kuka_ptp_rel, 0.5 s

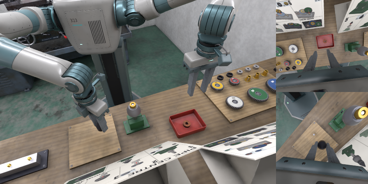R joints 109 0 -113 87 -69 69 114, 578 98 91, 0 0 -100, 57 82 0, 36. L joints -30 115 31 109 110 -82 49, 500 479 196, 0 0 -100, 31 -95 0, 43. Torso joints 679. Base. Camera 917 305 644, -68 -8 -73, -2 100 -8

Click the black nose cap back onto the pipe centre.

R: PTP_REL {A1 3.27, A2 -6.16, A3 7.83, A4 -6.56, A5 3.76, A6 8.15, A7 -18.22}
R: GRIP(26.3)
L: PTP_REL {A1 -0.04, A2 0.01, A3 0.00, A4 -0.06, A5 0.01, A6 0.01, A7 -0.06}
